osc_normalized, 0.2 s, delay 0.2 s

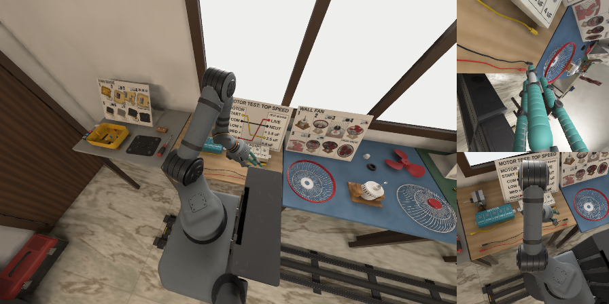R -103 -351 125, -64 -6 -77, -25 -93 27, 33. Base. Head -77 54. Camera -44 98 856, 13 -57 -81, -98 -22 0

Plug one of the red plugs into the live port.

[-0.087, 0.059, -0.092, -0.034, 0.087, -0.049, 0.49, 0.000, 0.000, 0.000, 0.000, 0.000]
